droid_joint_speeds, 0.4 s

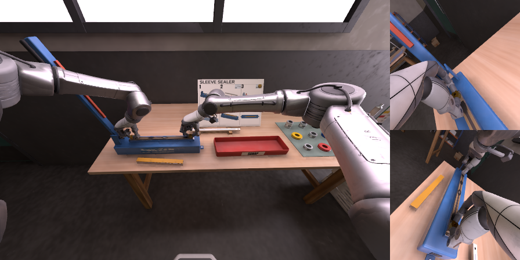R joints 87 42 -84 100 100 -42 -14, 636 24 90, 2 -1 -100, 11 99 0, 3, tips 17 37 122, 19 65 123, 7 47 70, -11 45 62. L joints 101 57 -112 90 -98 87 -45, 623 324 90, 1 -1 -100, -10 -99 0, 3, tips 17 -37 122, 19 -65 123, 7 -47 69, -11 -45 62. Torso joints 701. Base. Head 0 40. Camera 140 2 549, 76 0 -65, 0 -100 0

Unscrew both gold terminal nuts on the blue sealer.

[-0.15, -0.54, 0.60, -1.02, 0.70, -1.48, -2.23, 1.00, 0.000, 0.000, 0.000, 0.000, 0.000, 0.000, 0.000, 0.002, -0.002, -0.001, 0.004, -0.004, -0.22, -0.24, 0.08, -0.80, 0.80, 0.54, 1.01, 1.00, 0.000, 0.000, 0.000, 0.000, 0.000, 0.000, 0.000, -0.003, -0.002, 0.000, -0.005, -0.003, 0.003, 0.000, 0.000, 0.000, 0.00, 0.00]
